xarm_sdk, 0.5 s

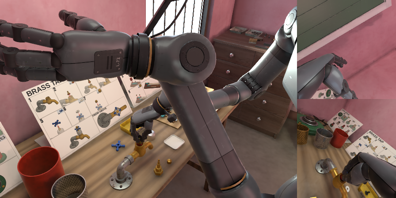R 543 -78 132, 4 6 -100, 100 4 4, 0, tips 17 43 124, 24 57 125, 6 51 124, -13 42 59. L 621 246 624, 93 -33 17, -33 -94 -2, 96, tips 17 13 122, 29 -106 123, 6 -107 125, -18 -107 121. Base. Camera 408 544 721, 14 -82 -55, -98 -17 0
right.set_servo_cartesian([543.1, -78.1, 132.2, 177.6, -3.4, 92.2])
right.set_gripper_position(0)
right.move_thumb(16.9, 42.8, 123.6)
right.move_index(24.4, 57.5, 125.0)
right.move_middle(5.6, 51.2, 123.7)
right.move_ring(-13.4, 42.0, 58.7)
left.set_servo_cartesian([621.4, 245.6, 624.1, -6.0, -80.1, 166.5])
left.set_gripper_position(850)
left.move_thumb(16.9, 12.6, 122.0)
left.move_index(29.1, -106.0, 123.5)
left.move_middle(5.6, -106.9, 124.6)
left.move_ring(-18.0, -107.0, 121.0)
base.move(0.0, 0.0, 0.0)

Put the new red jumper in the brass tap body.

right.set_servo_cartesian([542.6, -77.8, 121.3, 177.6, -3.4, 92.2])
right.set_gripper_position(4)
right.move_thumb(17.7, 47.8, 121.8)
right.move_index(24.4, 52.9, 123.4)
right.move_middle(5.6, 49.5, 122.9)
right.move_ring(-13.6, 42.0, 58.8)
left.set_servo_cartesian([621.1, 245.4, 624.3, -5.9, -80.0, 166.4])
